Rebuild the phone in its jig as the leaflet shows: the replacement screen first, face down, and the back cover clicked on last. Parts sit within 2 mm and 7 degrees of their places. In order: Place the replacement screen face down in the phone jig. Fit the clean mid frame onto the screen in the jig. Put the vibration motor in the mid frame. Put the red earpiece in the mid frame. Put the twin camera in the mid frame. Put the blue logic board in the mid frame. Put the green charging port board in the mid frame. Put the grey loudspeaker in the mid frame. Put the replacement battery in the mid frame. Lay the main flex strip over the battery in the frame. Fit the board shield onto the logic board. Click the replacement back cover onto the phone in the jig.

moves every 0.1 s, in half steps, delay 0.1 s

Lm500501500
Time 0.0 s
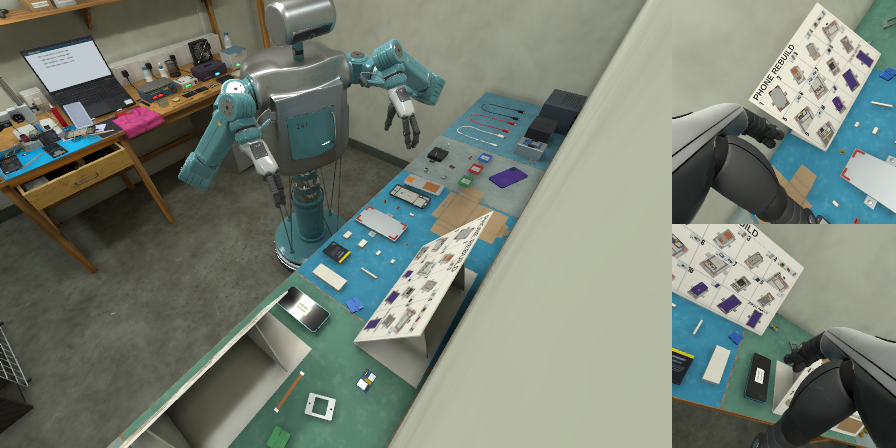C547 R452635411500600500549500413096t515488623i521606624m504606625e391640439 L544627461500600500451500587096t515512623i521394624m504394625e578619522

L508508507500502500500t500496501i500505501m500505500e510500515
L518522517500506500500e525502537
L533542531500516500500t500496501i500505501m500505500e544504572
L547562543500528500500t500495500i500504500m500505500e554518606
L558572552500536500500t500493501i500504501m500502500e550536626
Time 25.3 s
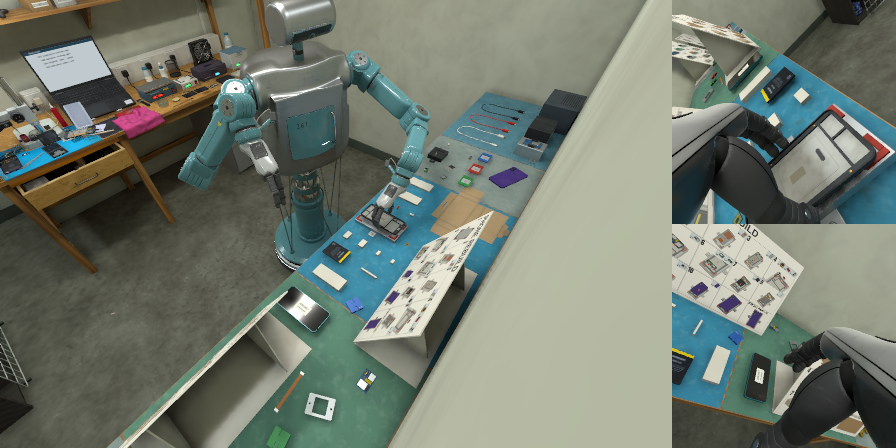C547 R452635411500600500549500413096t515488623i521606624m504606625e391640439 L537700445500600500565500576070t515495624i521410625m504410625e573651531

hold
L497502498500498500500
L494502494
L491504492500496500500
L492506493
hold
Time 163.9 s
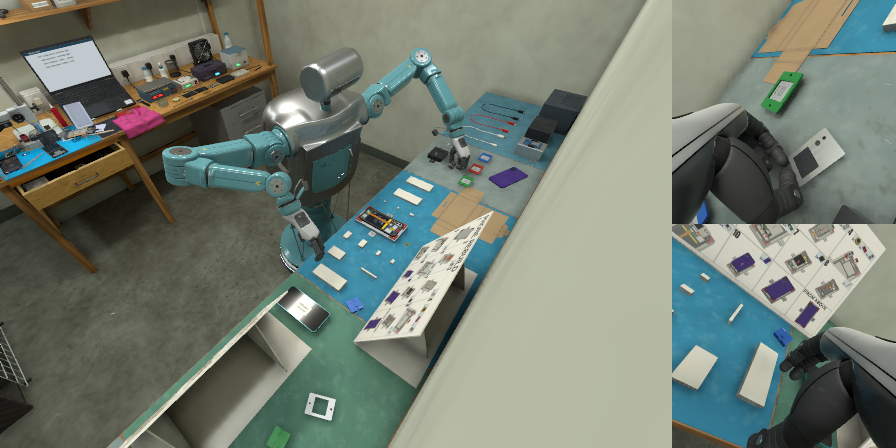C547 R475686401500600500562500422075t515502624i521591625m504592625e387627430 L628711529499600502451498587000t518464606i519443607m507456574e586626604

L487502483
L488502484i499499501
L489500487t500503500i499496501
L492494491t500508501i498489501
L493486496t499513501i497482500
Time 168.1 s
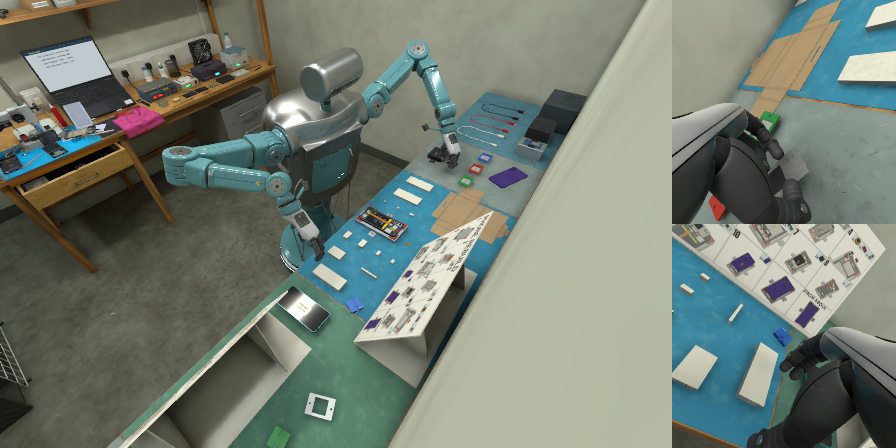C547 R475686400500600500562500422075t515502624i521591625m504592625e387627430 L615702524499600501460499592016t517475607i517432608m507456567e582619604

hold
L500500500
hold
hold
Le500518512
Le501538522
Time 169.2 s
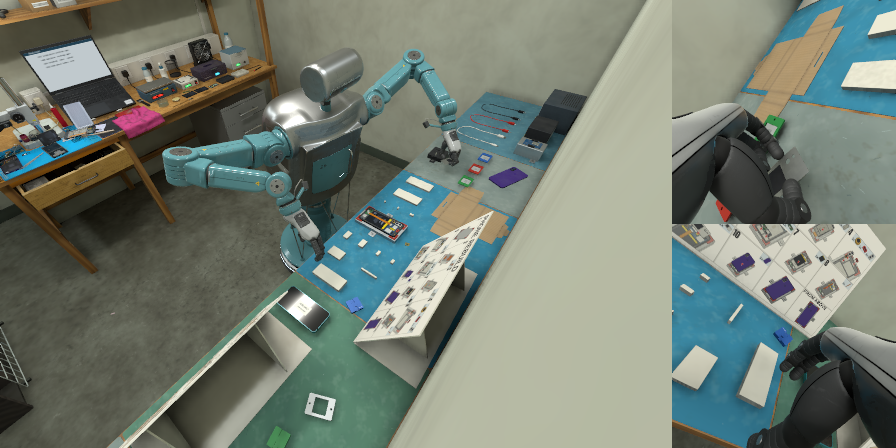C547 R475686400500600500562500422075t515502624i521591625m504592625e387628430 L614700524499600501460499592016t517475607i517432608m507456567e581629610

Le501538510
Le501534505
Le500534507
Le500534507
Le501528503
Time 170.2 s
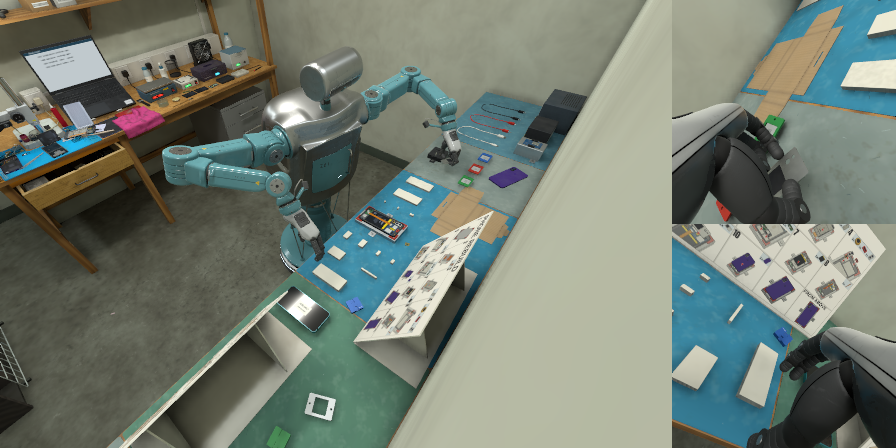C547 R475686401500600500562500422075t515502624i521591625m504592625e387627430 L614700524499600501460499592016t517475607i517432608m507456567e581647614

Le500526500
L497494489
L492490470500498500500
L483488446500496500500
L471488426500492500500
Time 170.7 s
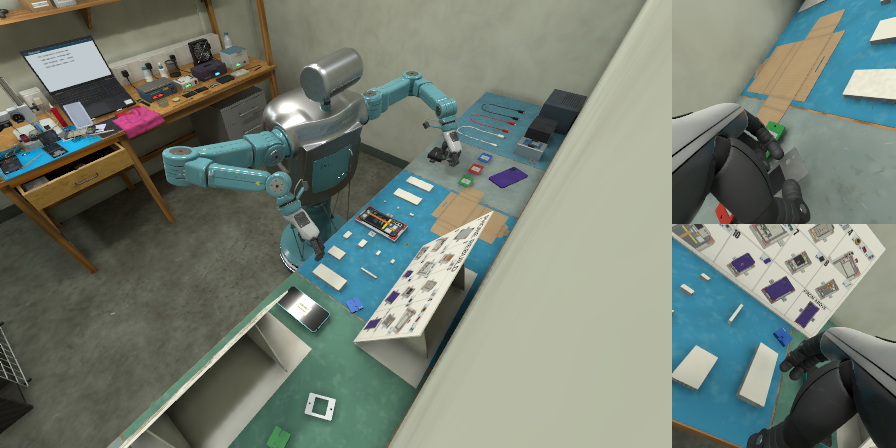C547 R475686401500600500562500422075t515502624i521591625m504592625e387628430 L613698520499600501459498591016t517475607i517432608m507456567e583651612

L462490418500490500500
L455494418500490500500
L448496422500488500500
L446498422498488499500e546488416
L445498424498490499500
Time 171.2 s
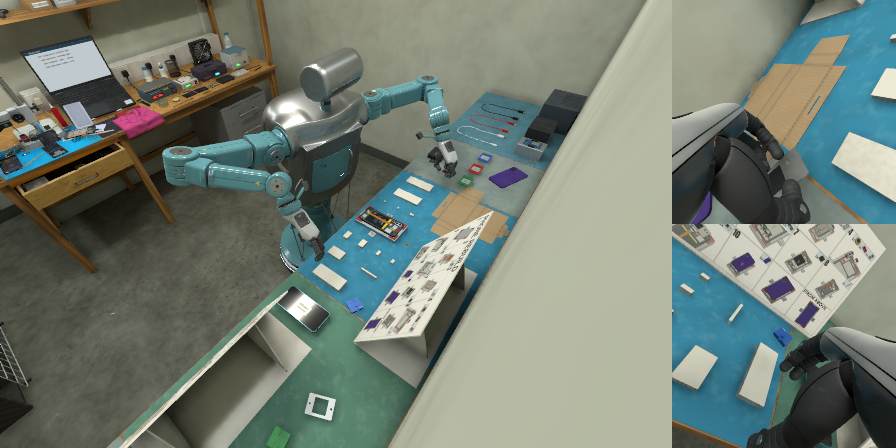C547 R475686401500600500562500422075t515502624i521591625m504592625e387628430 L602696499499600502450498587016t517475607i517432608m507456567e597649594

L442500425500490500500
L438502427499488502500
L438502427500488500500
L436502431500488500500e511488381
L436502431500488500500e503486384
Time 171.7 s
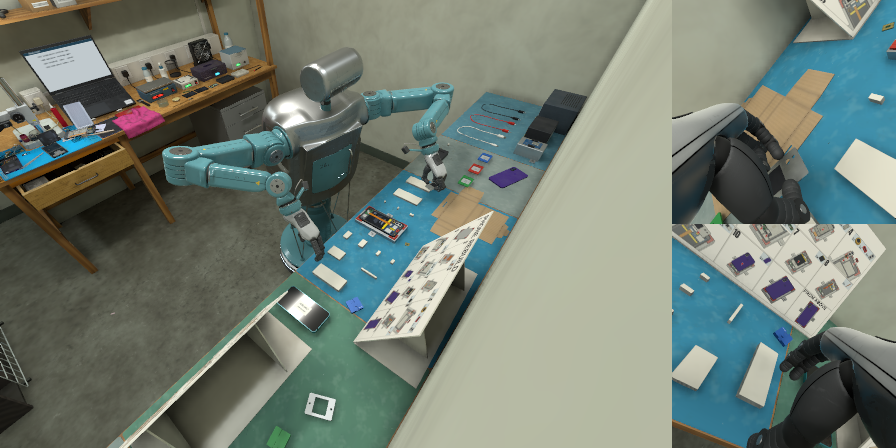C547 R475686401500600500562500422075t515502624i521591625m504592625e387627430 L586697478499600502442498581016t517475607i517432608m507456567e606647567

L436502431498490499500e493492385
L436504431498490499500e483496386
L434504430499488502500e473498387
L432502430499488502500e463498388
L431502432500490500500e456490396
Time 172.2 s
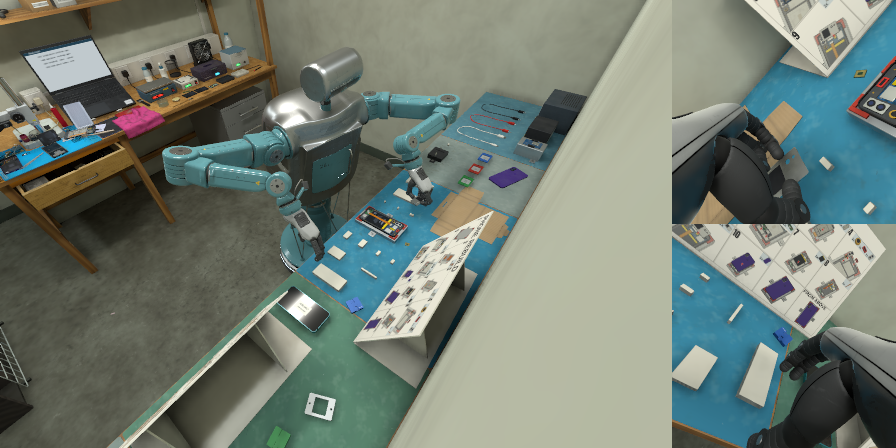C547 R475686401500600500562500422075t515502624i521591625m504592625e387627430 L569697459498600501433498574016t517475607i517433608m507456567e603644535

L432502433500490500500e448488403
L432504433498490499500e442496409
L434508434498490499500e438504416
L438512436500490500500e436508423
L443514444500490500500e438510436
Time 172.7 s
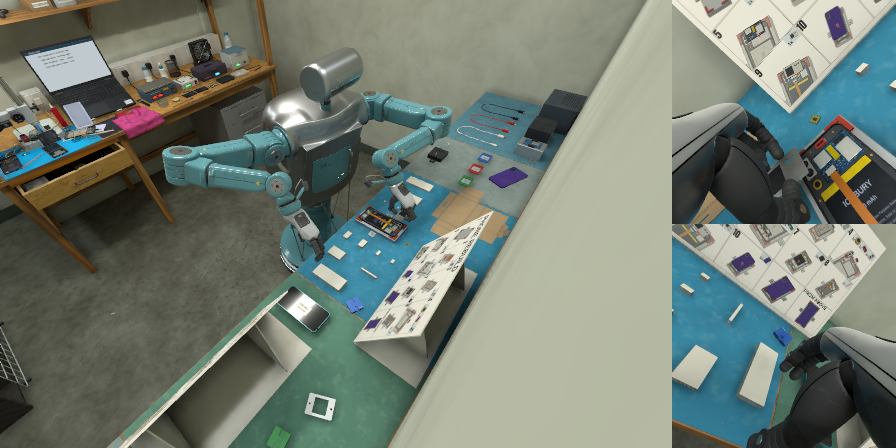C547 R475686400500600500562500422075t515502624i521591625m504592625e387627430 L551699441499600501426499567016t517475607i517433608m507456567e589643509

L460520461
L482528480497498501500
L494524494
hold
L500500500
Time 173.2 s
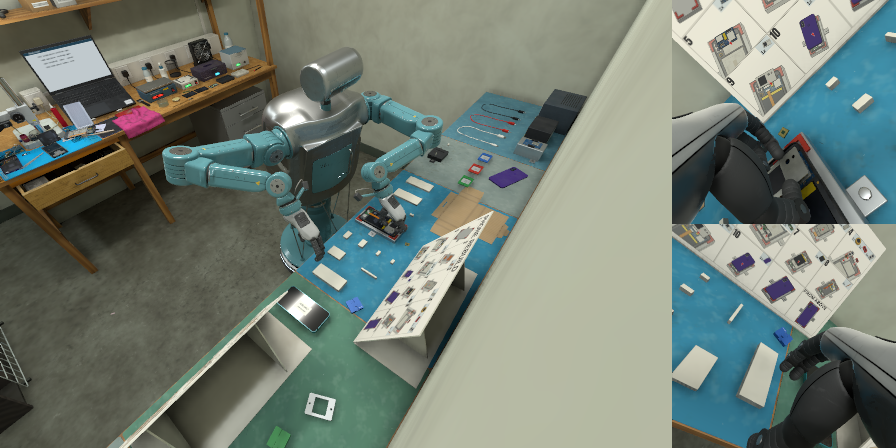C547 R475686400500600500562500422075t515502624i521591625m504592625e387627430 L543704434498600501423498564016t517475607i517433608m507456567e579647499

hold
hold
L500502500500498500500
L499506502500496500500
hold
hold
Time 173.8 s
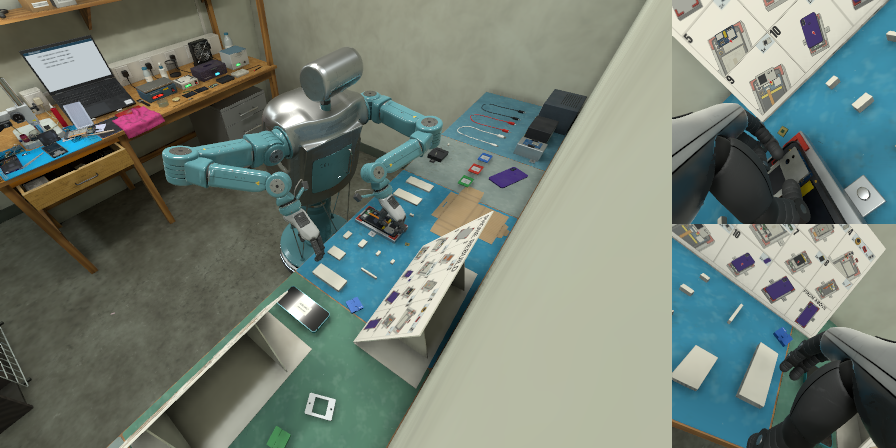C547 R475686400500600500562500422075t515502624i521591625m504592625e387627430 L543705434498600500422499563016t517475607i517433608m507456567e579648499

hold
L499502502
L500504500
L502506501
L502506501
L502506501
hold
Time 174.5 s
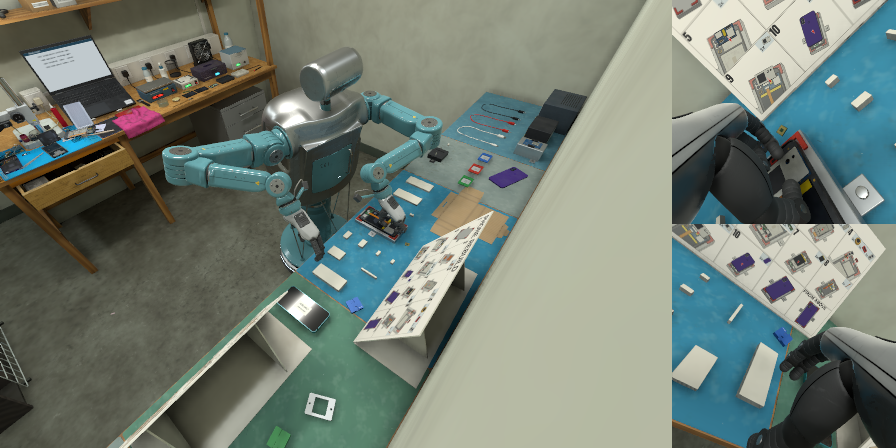C547 R475686400500600500562500422075t515502624i521591625m504592625e387627430 L543706434498600500422499563016t517475607i517433607m507456567e579648499

L501504503
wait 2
Lt500499499i500502499
Lt500499500i500501500
Lt500501500i500499500
Lt500502500i500498500
Lt500503500i500497500
Lt499504501i499496501
Lt499506501i499495501m500500503
Lt499507501i499494501m500500505
L499502502t498507500m500500505
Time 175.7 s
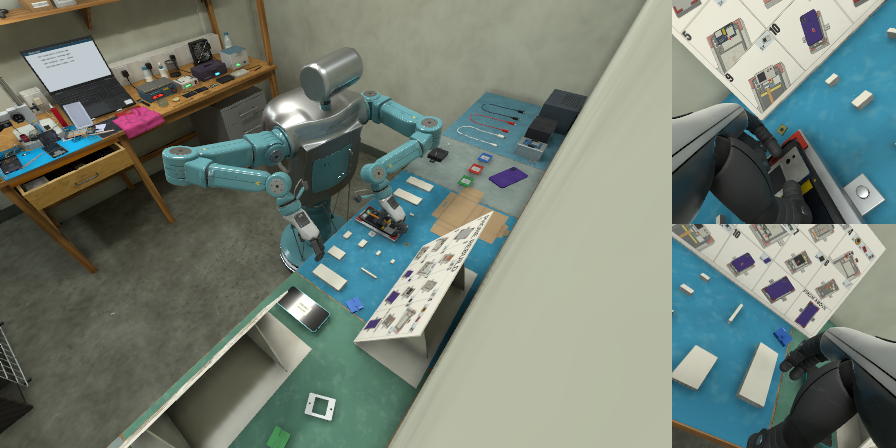C547 R475686400500600500562500422075t515502624i521591625m504592625e387627430 L543706434498600500422499563020t517478606i517429607m507456569e579648499

Lt499505500i499495501m500500504
Li499495501
Lt501503500
hold
Lt502502500
Li499495501
L502502501t502501500
L501502503t502501500
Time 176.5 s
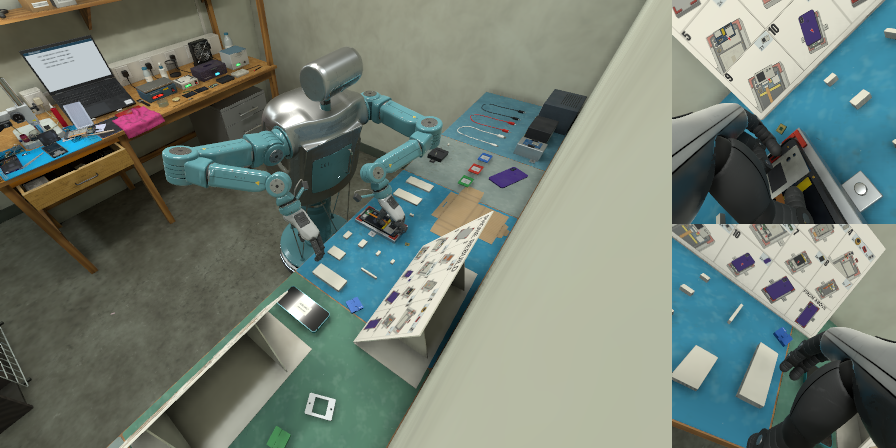C547 R475686401500600500562500422075t515502624i521591625m504592625e387627430 L543706435498600500423498563026t517482606i517427607m507456574e579648499

L500502504t502500500
L501498503
L502494501
L503490499t499499500
L503490499t499498500i500499500
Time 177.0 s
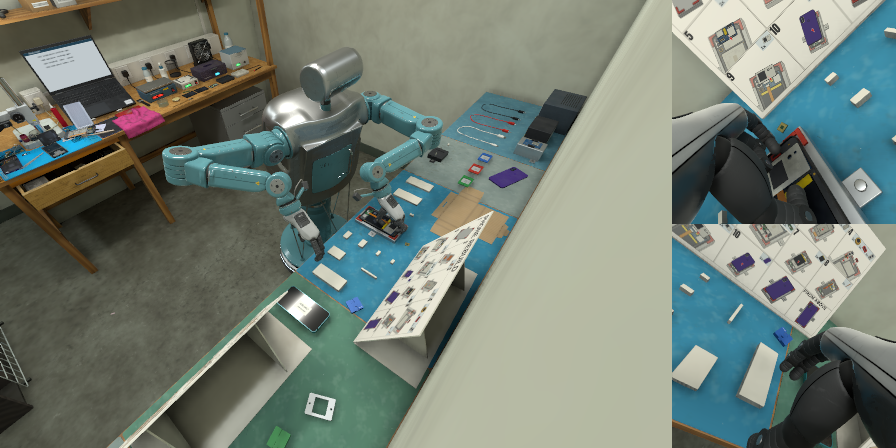C547 R475686400500600500562500422075t515502624i521591625m504592625e387627430 L543705435498600500422499563028t519482606i516423608m507456574e579648499

L501494498t498498500i500503499
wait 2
Li500502500
Li500501500
hold
L498500499
hold
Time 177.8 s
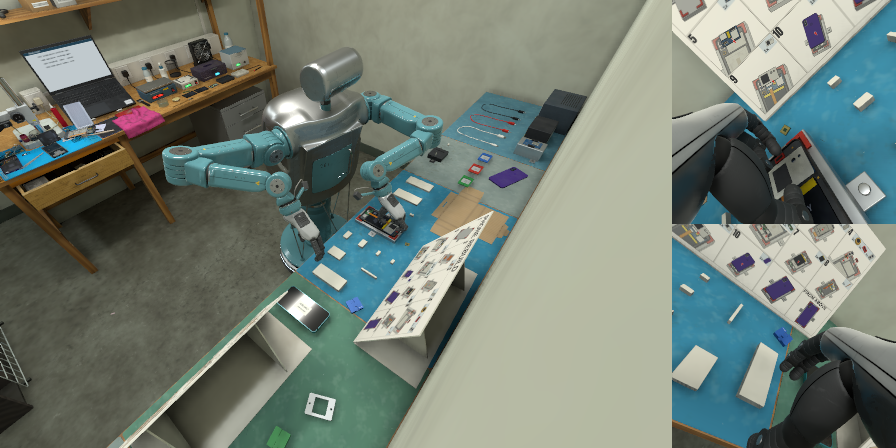C547 R475686400500600500562500422075t515502624i521591625m504592625e387627430 L543704435498600500422499563024t517480606i516426607m507456574e579647499

hold
hold
Lt501496500i501505500
Lt501490500i501511500
Lt501490500i501511500
Lt500492500i500505500
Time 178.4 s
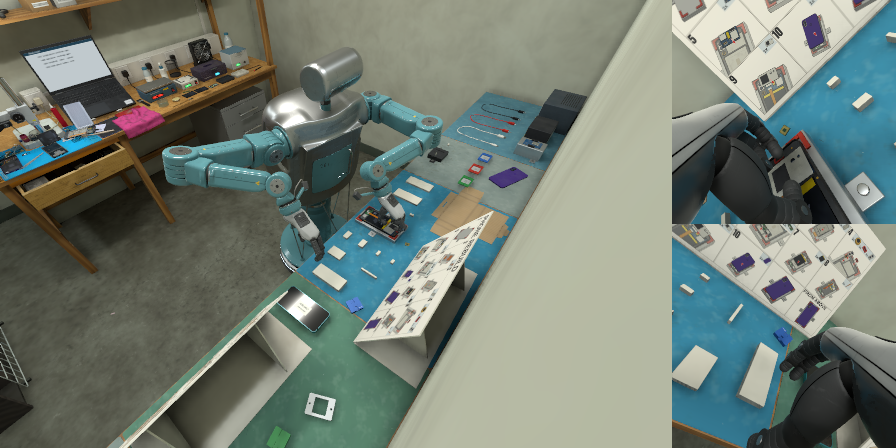C547 R475686400500600500562500422075t515502624i521591625m504592625e387627430 L543704435498600500422499563014t517474606i517433608m507456574e579647499

Lt500499500
Lt500498498i501507497m500500498
Lt500503500i500502500m500500501
Lt500499500m500500501
Lt501493498i501506498m500500499
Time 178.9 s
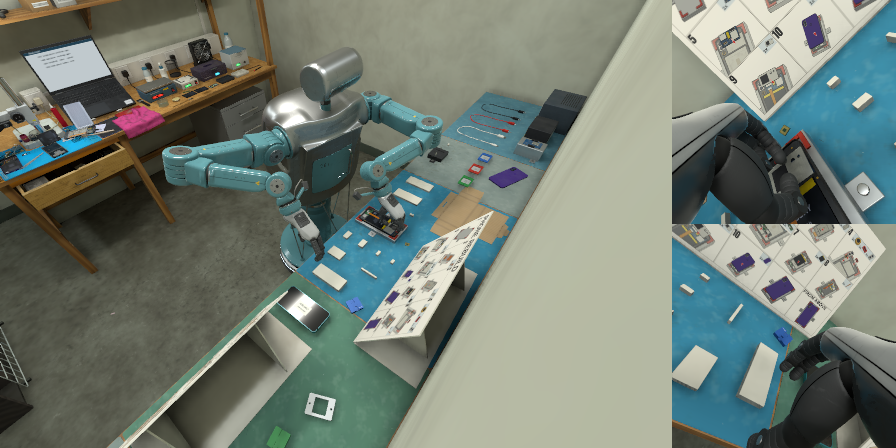C547 R475686400500600500562500422075t515502624i521591625m504592625e387627430 L543704435498600500422499563007t517470606i518440607m507456574e579647499

Lt500499500i500499500m499500500
L502502501t500500501i500498501
L505506503503500499500m500500501
L505508503
L502508501
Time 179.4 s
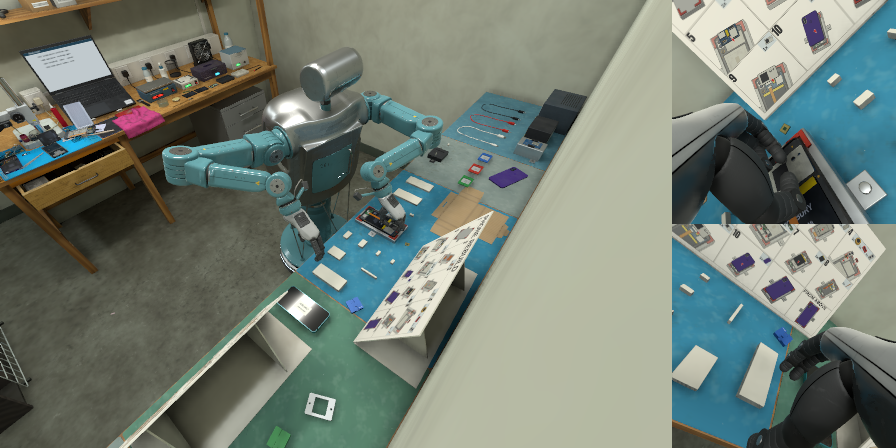C547 R475686400500600500562500422075t515502624i521591625m504592625e387627430 L543704435499600501422498563005t518468607i518438608m506456574e579647499

L501508498500498500500
L501506498500494500500
L503504499500492500500
L503504499500490500500i499499501
L502504501502492501500i499499501
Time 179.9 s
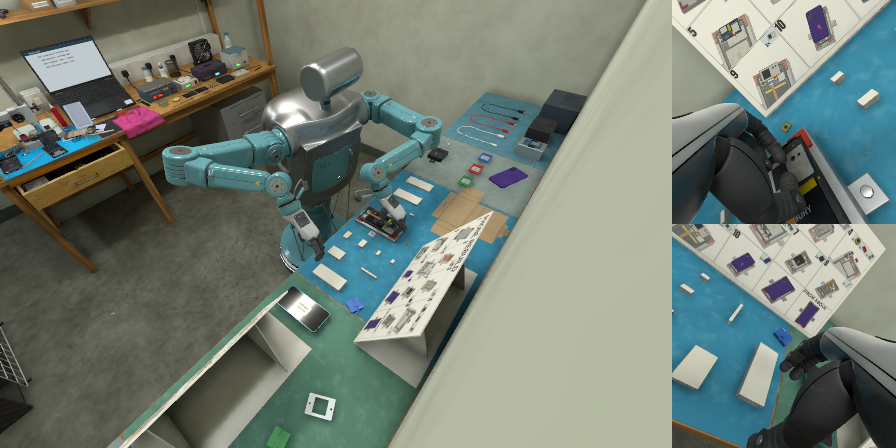C547 R475686401500600500562500422075t515502624i521591625m504592625e387627430 L544705435499600501420499560005t517468607i518439607m506456574e579648498

L502506501
L502508501
hold
L502502501t501500500i499498502
L501494503
L500480507501500498500t500506500i498492502e502480501
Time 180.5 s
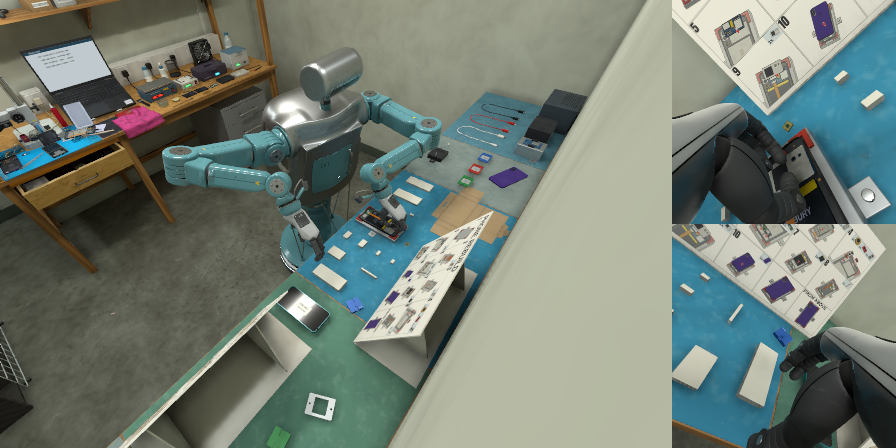C547 R475686400500600500562500422075t515502624i521591625m504592625e387627430 L544705435498600501418498557005t518468607i518439608m506456574e578648498

L499462513499500497500t499509499i498486500
L497460517t499511501i499489499
L498468520498500499500i500495498
L498482515t499504500i500499499
L499492506
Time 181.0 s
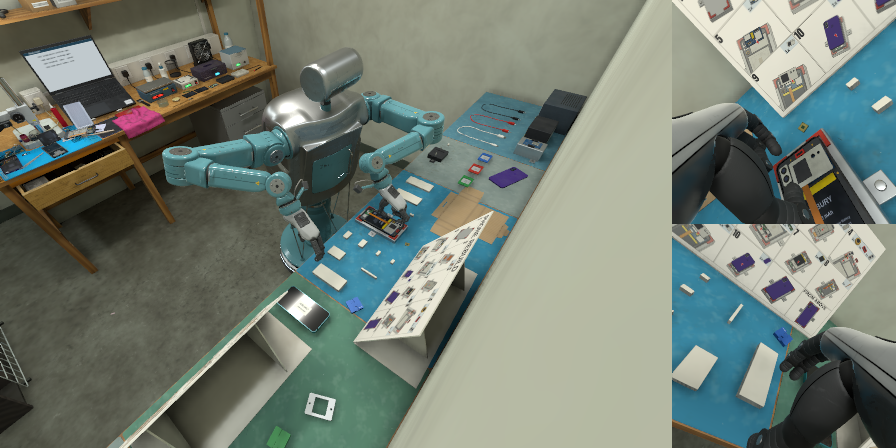C547 R475686401500600500562500422075t515502624i521591625m504592625e387628430 L544697439500600500418500557024t517480607i517426607m506456574e580643499

hold
L500500500
hold
Lt500500501i500499502m500500501
Lt501504509i500493511m499499512
Lt502515516i501481517m498491532
Lt500525515i503475513m498462546
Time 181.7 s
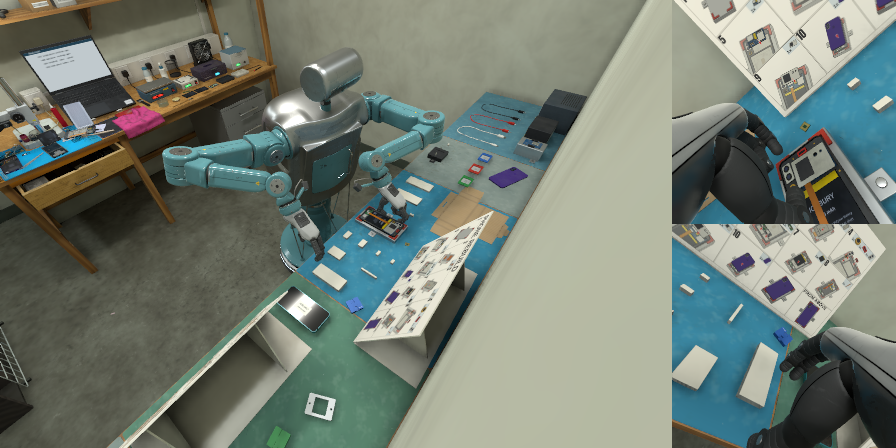C547 R475686400500600500562500422075t515502624i521591625m504592625e387628430 L544696440500600500418500557030t517483612i516420616m506457582e580643500

Lt499525508i505482506m498441537
Lt499516501i504492501m500456518
Lt498507499i502495499m500475501
Lt499503499m500489499
hold
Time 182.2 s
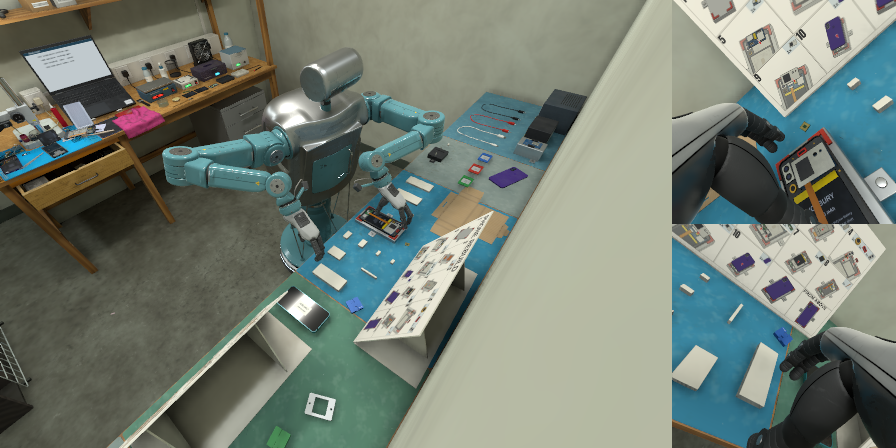C547 R475686400500600500562500422075t515502624i521591625m504592625e387628430 L544696440500600500418500557096t516511623i521396625m504400625e580643500

Lm500496500
hold
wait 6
L518494508t500492501i500503501m500503500
L538490518500502500500i500505501m500505500
L565490531500504500500i500505501m500505500
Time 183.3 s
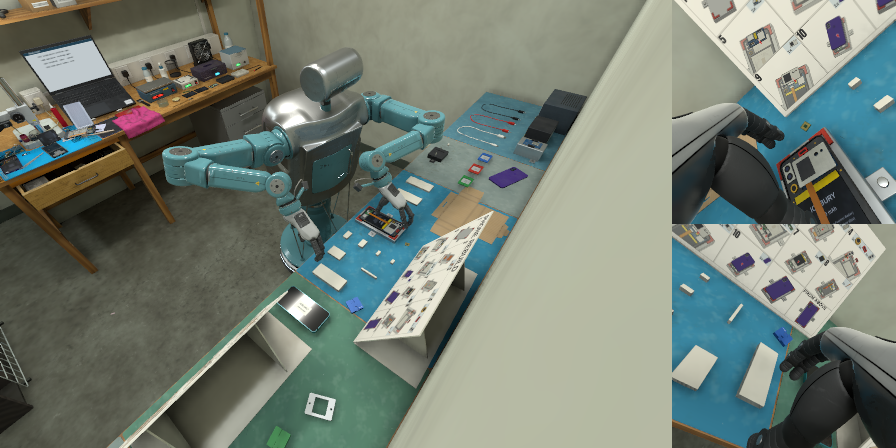C547 R475686400500600500562500422075t515502624i521591625m504592625e387628430 L545696440500600501418500558096t516510623i521396625m504395625e581643501

L584494542500508500500i500502500m500505500e565492575
L595496548500510500500m500504500e568492590
L599498553500510500500e563498599
L599500553500510500500e558502608
L599500553500510500500
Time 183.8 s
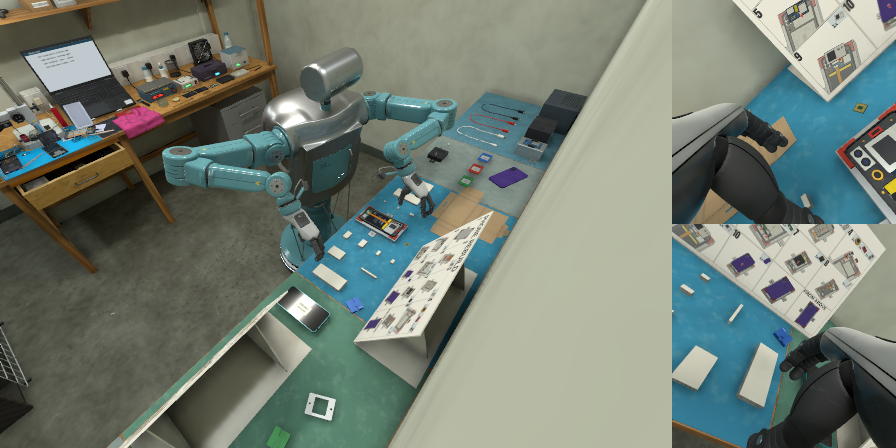C547 R475686400500600500562500422075t515502624i521591625m504592625e387628430 L567694452500600500422500563086t516504624i521405627m504402625e597641521

L600498551500510500500i501495498
L599500548500512500500i501495498
L599502548501512498500e517506602
L599502548501510498500i500495498e509504596
L600500551500510500500i500495498e502508592
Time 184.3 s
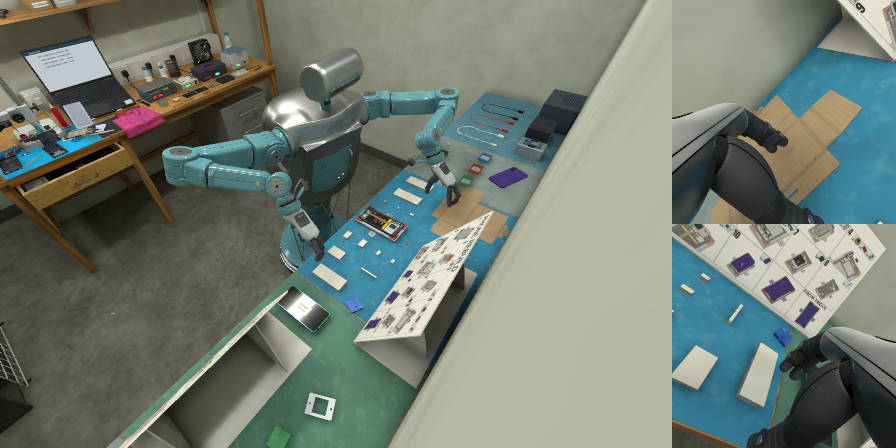C547 R475686400500600500562500422075t515502624i521591625m504592625e387628430 L594694465500600500430500571086t516504624i521405627m504402625e606644550

L599500553500510500500i500495498e497510589
L598500554498510499500e492508581
L598502554498510499500
L601502554500510500500i500496498
L602500552500510500500i500496498
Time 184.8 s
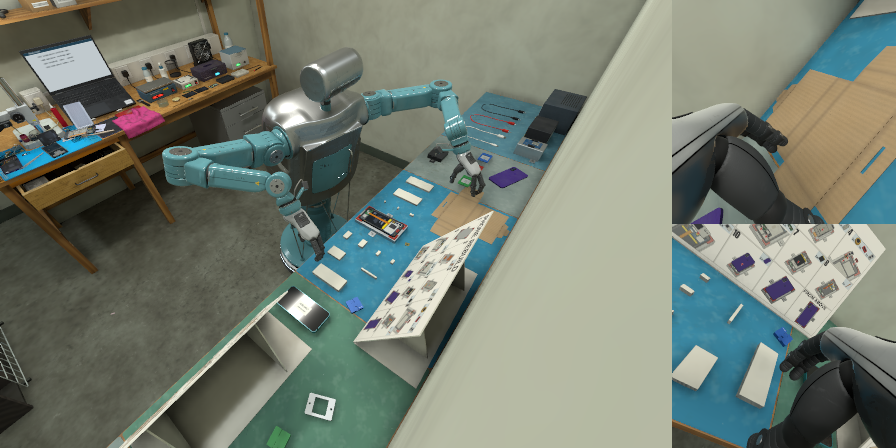C547 R475686401500600500562500422075t515502624i521591625m504592625e387628430 L620695480500600499437501578086t516504624i521404627m504402625e605646573

L603498550500512500500i500496498
L603500550501512498500i500496498
L601498549499510497500i500496498
L599498548499510497500
L599500548501512498500e507496481
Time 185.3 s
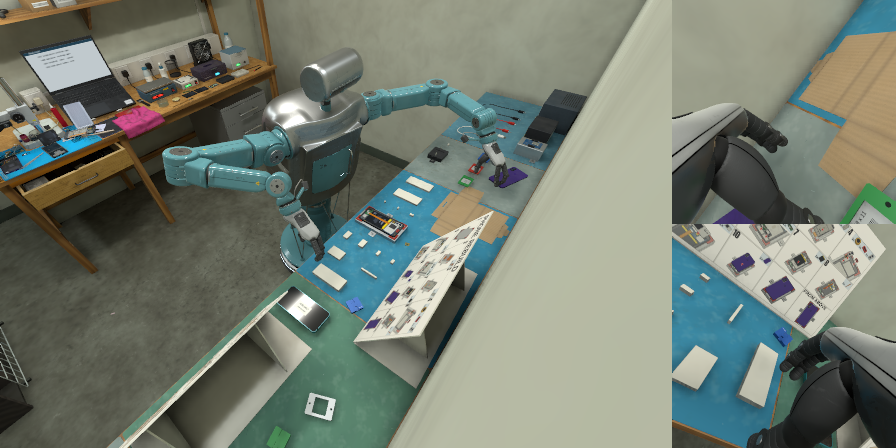C547 R475686400500600500562500422075t515502624i521591625m504592625e387628430 L648694494500600499445501583086t516504624i521404627m504402625e603648580

L599500548500512500500
L597504547501508498500i501495498
L591512543501506498500
L564522530501504498500
L535528516i500496498
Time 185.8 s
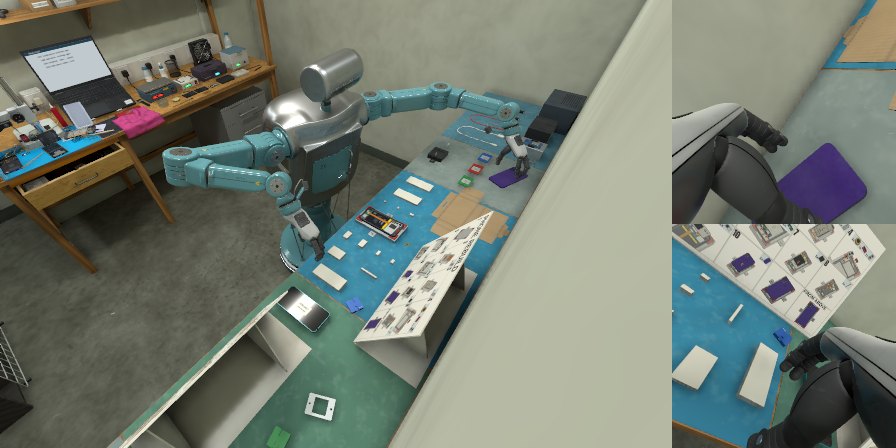C547 R475686401500600500562500422075t515502624i521591625m504592625e387628430 L674695506500600499453501588086t516504624i521404627m504402625e606649569

L516520509i500496498
Li500496498
Li500496498
Li500496498
L500502500i500496498
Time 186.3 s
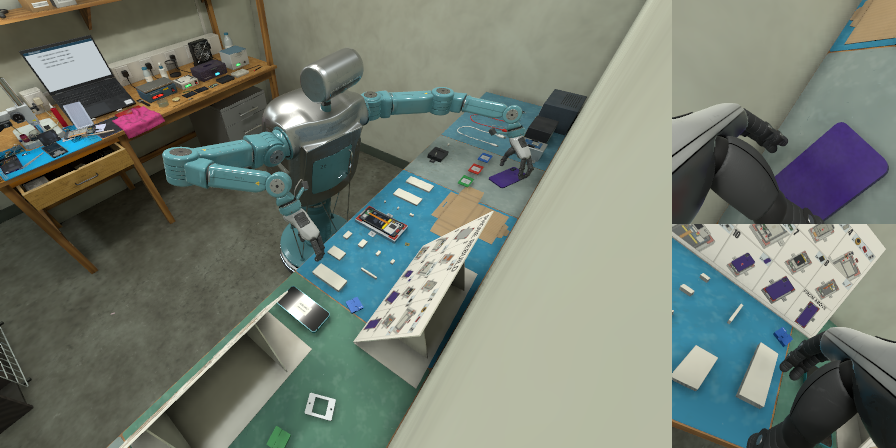C547 R475686400500600500562500422075t515502624i521591625m504592625e387628430 L678699509500600499453501588086t516504624i521404627m504402625e606651565

L500516500i500496498
L499530502498500499500i500496498
L498530503i500496498
L498524503
Li501495498
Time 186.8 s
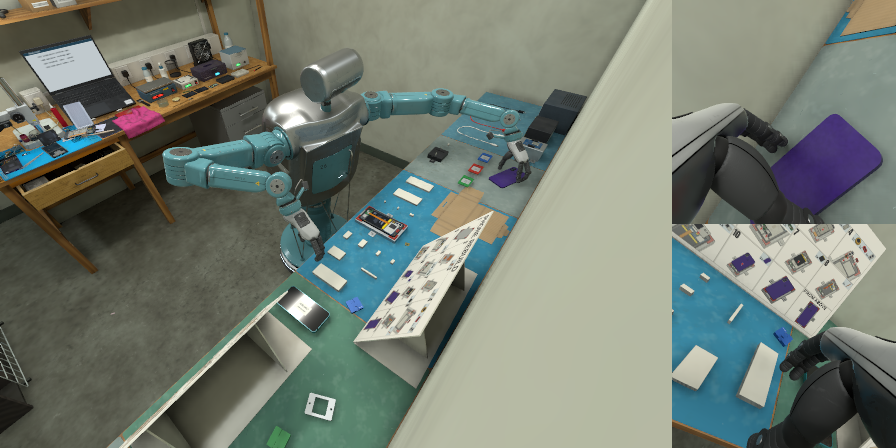C547 R475686401500600500562500422075t515502624i521591625m504592625e387628430 L678704509501600499453502588086t516504624i521404627m504402625e606653566

L500504500i501495498
hold
Lt500493500i500497498m500505500
Li500497498
Lt500493500i500497498m500505500
Lt499493500i500496498m500505500
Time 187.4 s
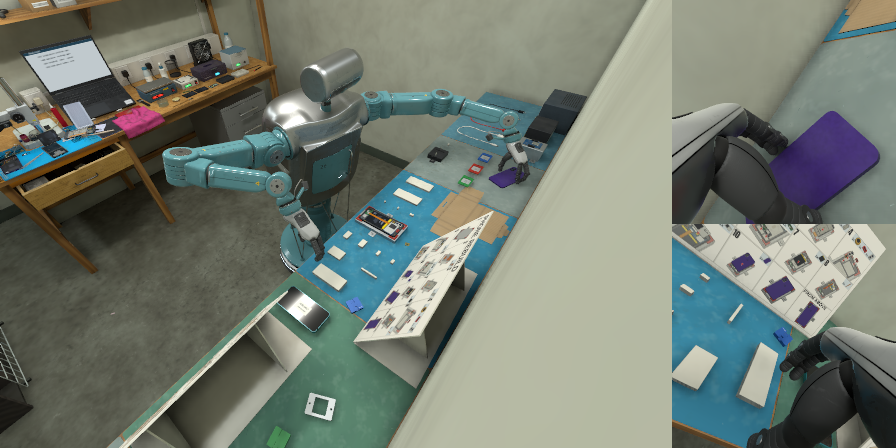C547 R475686400500600500562500422075t515502624i521591625m504592625e387628430 L678706509501600499453502588077t516498624i521405627m504406625e606653566

Lt499493500i500496498m500505500
Lt500494500i500491497m500505500
Lt500499500m500505500
Lm500505500
Lt500496500i500497499m500501500
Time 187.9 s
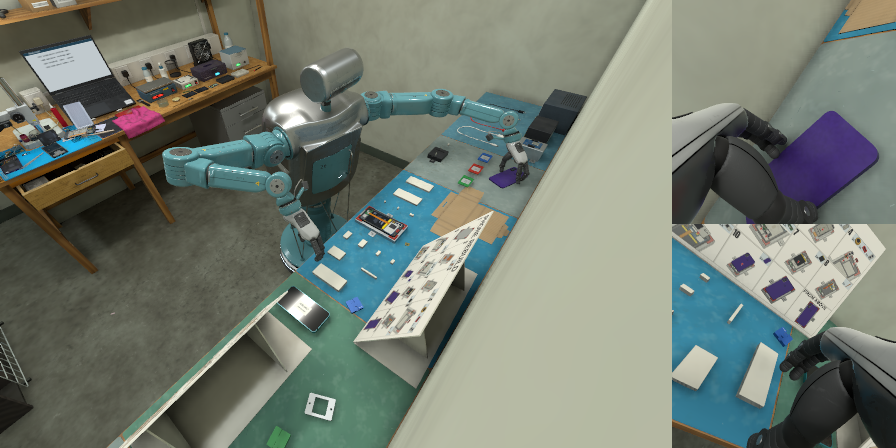C547 R475686400500600500562500422075t515502624i521591625m504592625e387628430 L678705509501600499453502588070t515492624i521401626m504413625e606653566

Lt500492500i500499500m500501500
hold
Lt500494500i500499500
Li500501500
L500502500i500501500
hold
L499500502
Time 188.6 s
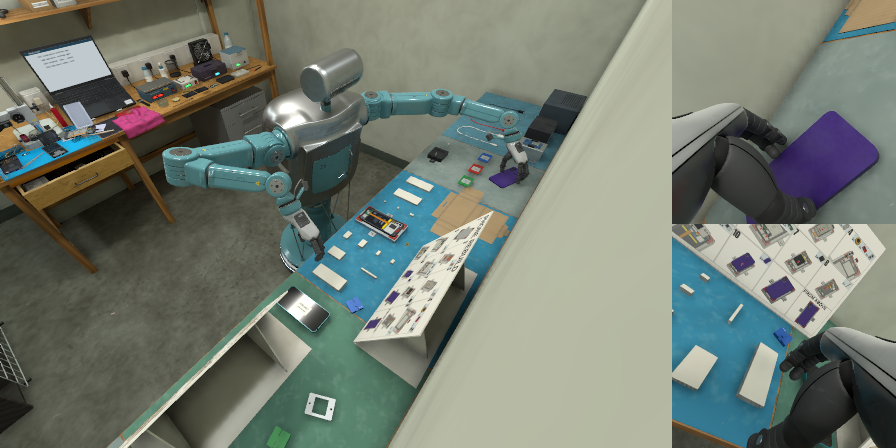C547 R475686401500600500562500422075t515502624i521591625m504592625e387628430 L678705509501600499453502588066t515488624i521402626m504412625e606653566

hold
hold
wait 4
L499500502
hold
hold
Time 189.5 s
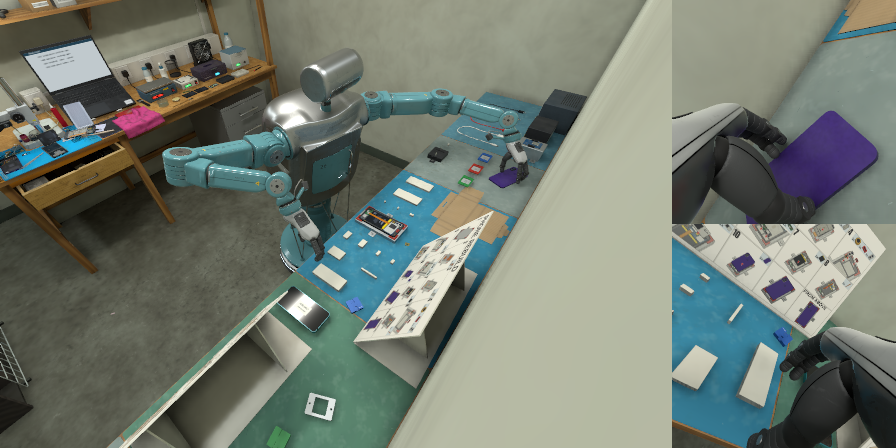C547 R475686400500600500562500422075t515502624i521591625m504592625e387628430 L678705510501600499453502588066t515487624i521402626m504411626e606653567

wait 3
Lt500498500
Lt500503500i500503500m500500499
Lt500510501i500505500m500497500
Lt500512500i500505499m500496500
Lt500511500
Lt500507499
